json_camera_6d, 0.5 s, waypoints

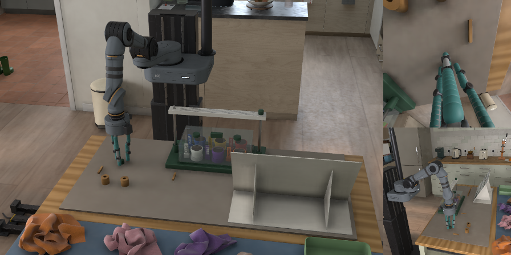R -294 131 2078, 2 87 49, -94 18 -28, 38. Base. Camera 1141, -2 -88 -48
{"arm": {"position": [-0.294, 0.131, 2.078], "rotation": [0.336, 0.450, -0.827, -0.942, 0.182, -0.283], "gripper": 0.038}, "base": [0.000, 0.000, 0.000]}

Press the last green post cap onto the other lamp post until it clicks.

{"arm": {"position": [-0.294, 0.137, 2.081], "rotation": [0.335, 0.448, -0.829, -0.942, 0.181, -0.283], "gripper": 0.038}, "base": [0.000, 0.000, 0.000]}
